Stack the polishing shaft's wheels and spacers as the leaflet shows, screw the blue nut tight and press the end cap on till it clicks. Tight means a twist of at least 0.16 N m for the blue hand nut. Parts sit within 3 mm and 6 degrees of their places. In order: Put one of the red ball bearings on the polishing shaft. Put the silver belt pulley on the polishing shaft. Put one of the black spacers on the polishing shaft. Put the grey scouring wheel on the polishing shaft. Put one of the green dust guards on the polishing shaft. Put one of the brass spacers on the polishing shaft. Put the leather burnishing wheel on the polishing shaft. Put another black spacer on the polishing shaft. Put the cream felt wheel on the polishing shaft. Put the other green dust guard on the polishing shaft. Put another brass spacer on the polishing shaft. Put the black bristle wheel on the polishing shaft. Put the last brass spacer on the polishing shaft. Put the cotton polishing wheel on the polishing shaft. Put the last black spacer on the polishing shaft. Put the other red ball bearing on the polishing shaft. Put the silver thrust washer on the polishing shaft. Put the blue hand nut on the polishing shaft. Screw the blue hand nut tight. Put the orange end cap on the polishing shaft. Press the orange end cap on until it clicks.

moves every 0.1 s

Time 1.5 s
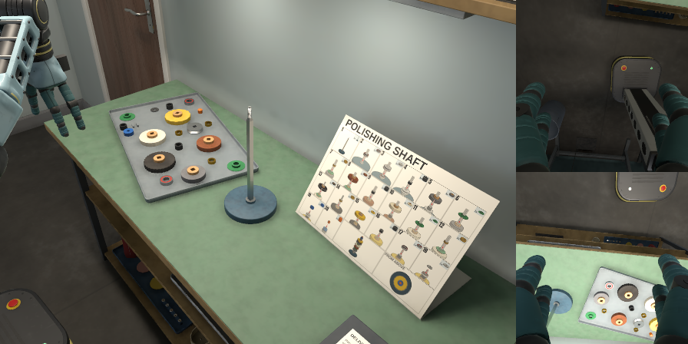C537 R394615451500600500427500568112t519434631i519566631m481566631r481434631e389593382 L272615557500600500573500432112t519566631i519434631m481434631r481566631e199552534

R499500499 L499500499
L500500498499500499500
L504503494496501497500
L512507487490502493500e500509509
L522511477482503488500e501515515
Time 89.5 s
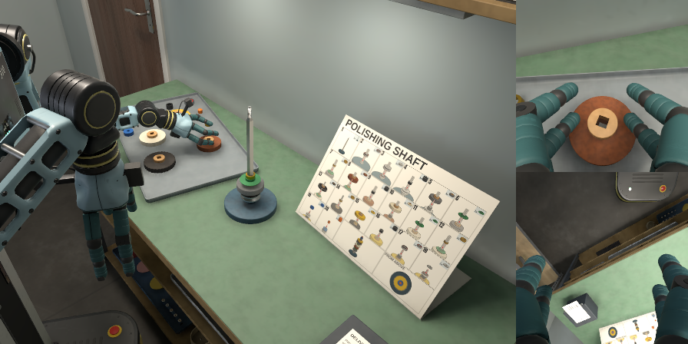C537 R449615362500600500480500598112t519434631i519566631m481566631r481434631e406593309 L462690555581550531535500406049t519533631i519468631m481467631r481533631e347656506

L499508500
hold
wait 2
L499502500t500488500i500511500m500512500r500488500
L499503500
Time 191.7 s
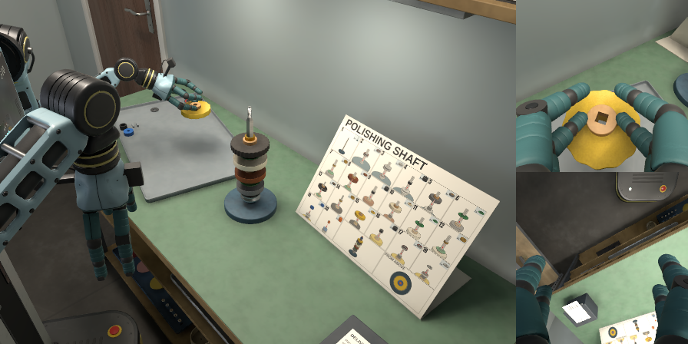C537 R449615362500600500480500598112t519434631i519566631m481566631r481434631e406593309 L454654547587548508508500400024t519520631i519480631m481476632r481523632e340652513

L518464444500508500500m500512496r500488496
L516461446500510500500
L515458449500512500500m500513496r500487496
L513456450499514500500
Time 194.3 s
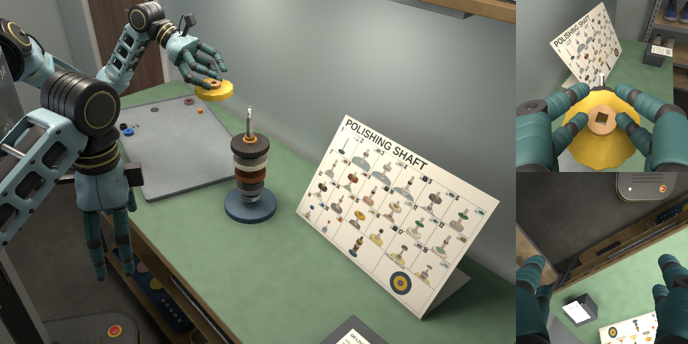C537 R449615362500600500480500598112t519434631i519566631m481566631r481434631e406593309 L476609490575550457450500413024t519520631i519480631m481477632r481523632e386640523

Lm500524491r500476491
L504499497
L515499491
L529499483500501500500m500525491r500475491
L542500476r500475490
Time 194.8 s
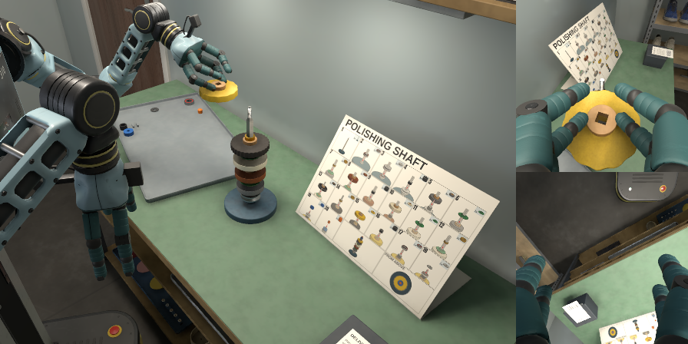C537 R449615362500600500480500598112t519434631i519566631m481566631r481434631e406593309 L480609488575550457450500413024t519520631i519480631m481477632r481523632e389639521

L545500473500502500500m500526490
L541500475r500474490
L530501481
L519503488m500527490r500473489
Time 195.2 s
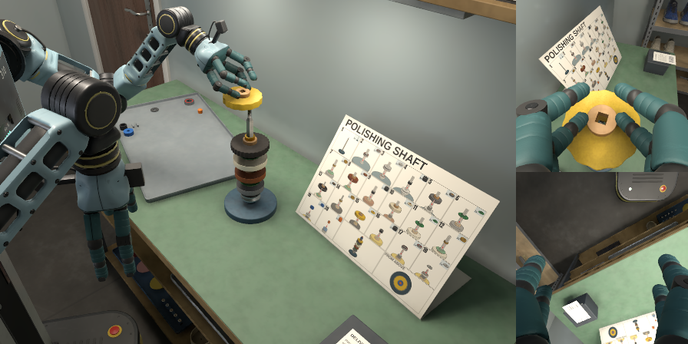C537 R450615362500600500480500598112t519434631i519566631m481566631r481434631e406593309 L493610480574551455448500414024t519520631i519480631m481477632r481523632e400634516

L509507494
L503509498m500527489
L500513500m500528489r500472488
L499517500
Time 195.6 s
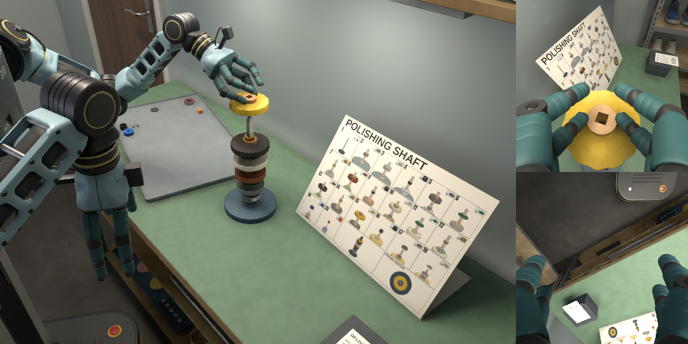C537 R449615362500600500480500598112t519434631i519566631m481566631r481434631e406593309 L497613478574550455448500414024t519520631i519480631m481477632r481523632e400635514

L499520501
L498521501m500529488r500471487
L498520501
L498517501
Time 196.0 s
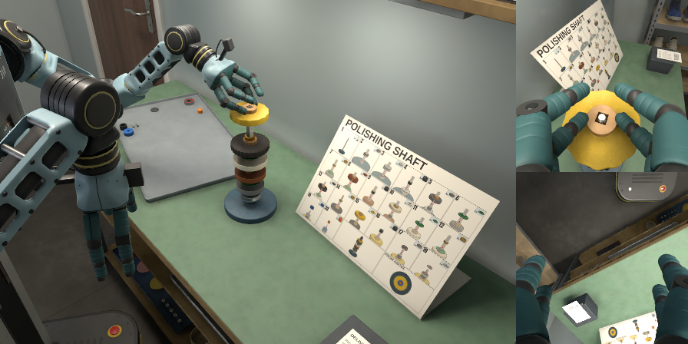C537 R449615362500600500480500598112t519434631i519566631m481566631r481434631e406593309 L497620478574550455448500414024t519520631i519480631m481477632r481523632e396638514

L499512500m500530487r500470487
hold
Lr500470486
L498500501m500531487r500469486
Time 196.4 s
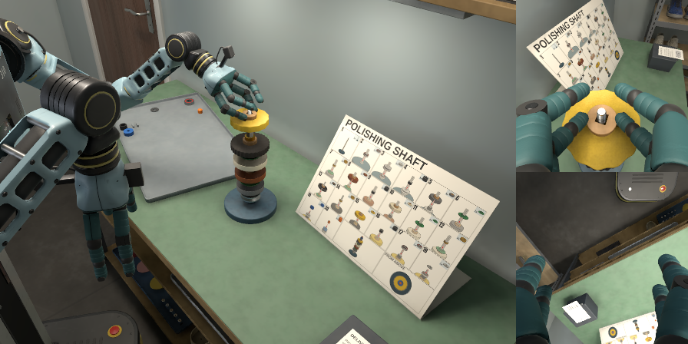C537 R450615362500600500480500598112t519434631i519566631m481566631r481434631e406593309 L497623477574550455448500414024t519520631i519480631m481477632r481523632e395640514

Lm500531486
hold
hold
L499501501m500532485r500468485
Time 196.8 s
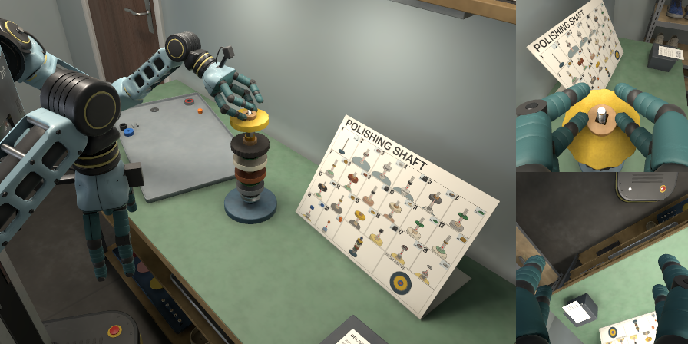C537 R449615362500600500480500598112t519434631i519566631m481566631r481434631e406593309 L497623478574550455448500414024t519520631i519480631m481477632r481523632e395640514

L499510501
L499520501
L498525501m500533485r500467484
L498523501
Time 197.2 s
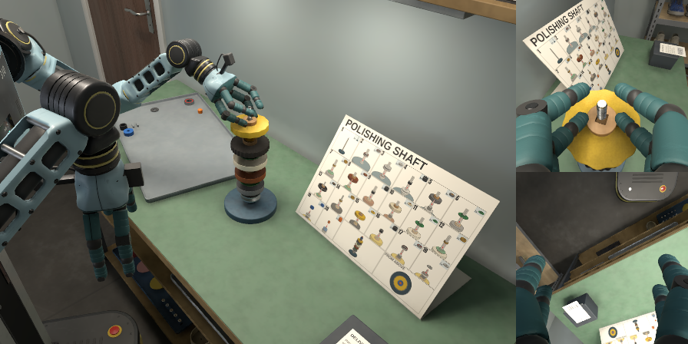C537 R449615362500600500480500598112t519434631i519566631m481566631r481434631e406593309 L498628478574550455448500414024t519520631i519480631m481477632r481523632e393642513

L498514501m500533484
Lm500534484r500466484
Lr500466483
Lm500534483
hold
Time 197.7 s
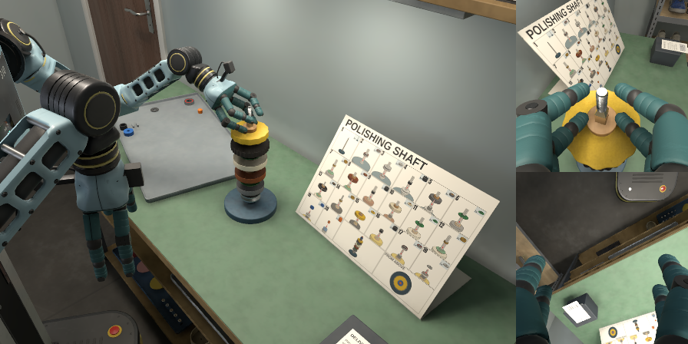C537 R450615362500600500480500598112t519434631i519566631m481566631r481434631e406593309 L497632477574550455448500414024t519520631i519480631m481477631r481523631e391643513

Lm500535483r500465483
Lr500465482
Lm500535482
L498499501
Lm500536482r500464482
Lr500464481
Lm500536481
Lr500463481
Lm500537481
Lt500512500i500488500m500526486r500474486
L498500501m500524487r500476487
Lt500510500m500523488r500477488
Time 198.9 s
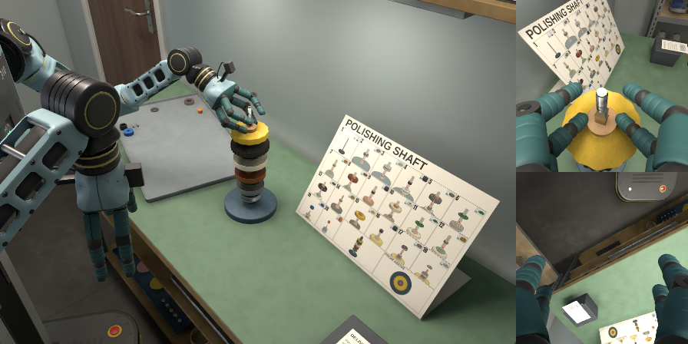C537 R450615362500600500480500598112t519434631i519566631m481566631r481434631e406593309 L498632477574550455448500414044t519530631i519471631m481477630r481523630e391643513

L497501502i500495500m500521489r500479489
L497500502m500519491r500480491
Lm500518492r500482492
L497498502m500517493r500484493
Lm500515494r500485494
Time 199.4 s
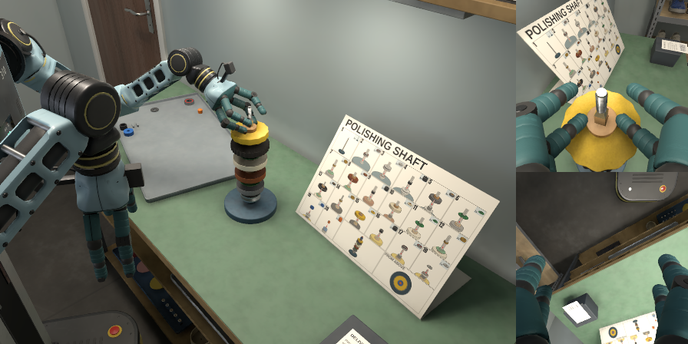C537 R450615362500600500480500598112t519434631i519566631m481566631r481434631e406593309 L498632477574550455448500414049t519532631i519468631m481477629r481523629e391643513

L493496505m500514495r500487495
L485494509m500512496r500488496
L474492517500499501500m500510497r500490497
L464493526502496503500m500504499r500495499
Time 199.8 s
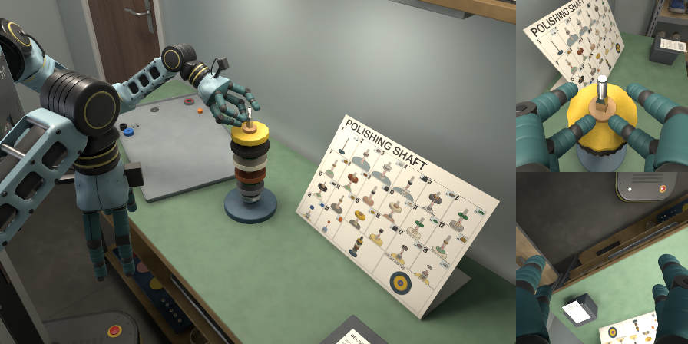C537 R449615362500600500480500598112t519434631i519566631m481566631r481434631e406593309 L492631481574550456449500414049t519532631i519468631m481486626r481514626e388644515

L458494534503493506500m500488504r500512504
L454495540504491508500m500483505r500517505
L452497543505490510500m500484504r500516504
L451498544505489511500
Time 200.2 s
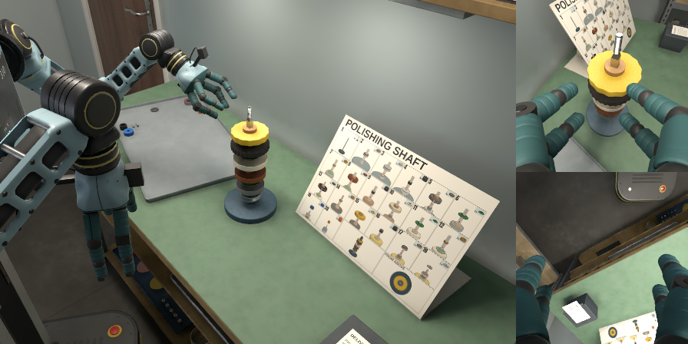C537 R449615362500600500480500598112t519434631i519566631m481566631r481434631e406593309 L477629494574559466458500409049t519532631i519468631m481471631r481529631e379645522

L450500545505489512500
L450502546504490512500
L450504546504491512500
L450507545504492511500
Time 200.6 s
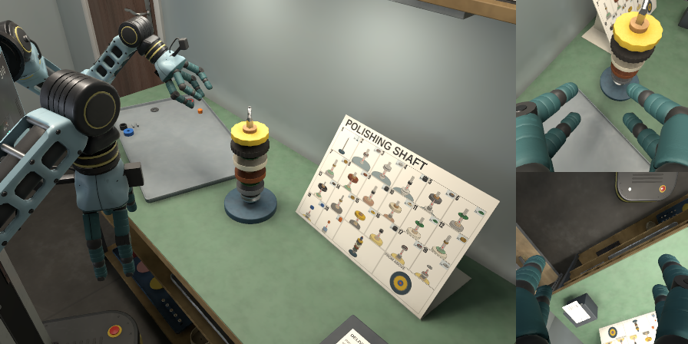C537 R449615362500600500480500598112t519434631i519566631m481566631r481434631e406593309 L460630510569569478469500405049t519532631i519468631m481468631r481532631e367644529

L450509545504494510500
L450512544503495509500
L450514544502497509500
L450516543502498508500
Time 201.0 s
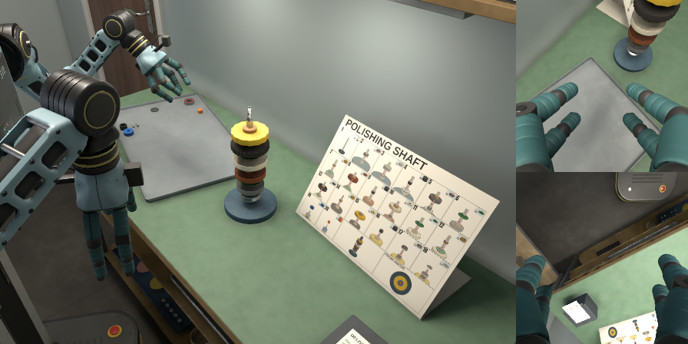C537 R449615362500600500480500598112t519434631i519566631m481566631r481434631e406593309 L444635525563576483475500403049t519532631i519468631m481468631r481532631e353643531

L449517543502498507500
L449519543502498506500
L449521543502498506500
L450522543502498506500e460495489
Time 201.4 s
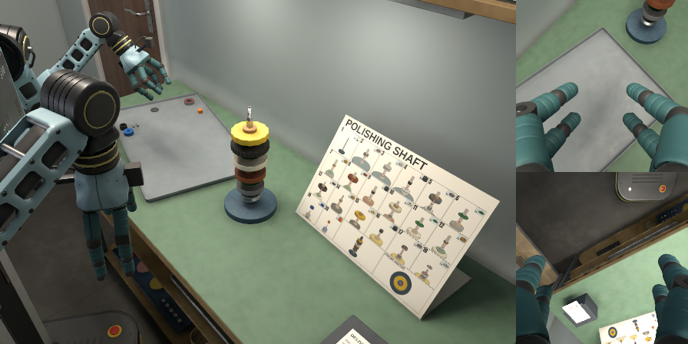C537 R449615362500600500480500598112t519434631i519566631m481566631r481434631e406593309 L427641539558580485476500403049t519532631i519468631m481468631r481532631e340645526

L451524542502498506500e461493489
L451525542502497505500e465493487
L452527542501496504500
L453529542501494504500
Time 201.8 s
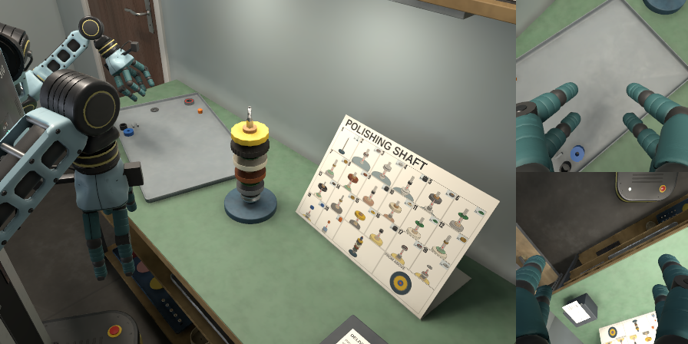C537 R449615362500600500480500598112t519434631i519566631m481566631r481434631e406593309 L411650553555583488479500402049t519532631i519468631m481468631r481532631e328643521

L454532542501492504500
L456535541501491504500
L458538540501489504500
L460542539501488504500
